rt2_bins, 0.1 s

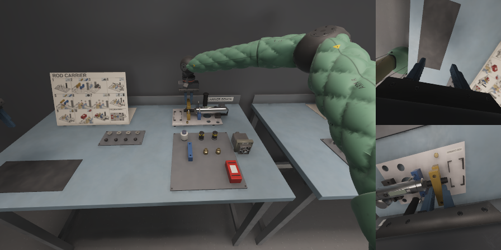R 915 -2 113, 0 0 -100, -6 100 0, 19. L 526 638 216, 0 0 -100, 100 6 0, 62. Base. Head 0 38. Camera 148 5 539, 79 0 -62, 0 -100 0

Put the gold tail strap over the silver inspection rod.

0 128 128 127 128 128 127 255 128 128 128 128 128 128 112 128 128 128 128 128
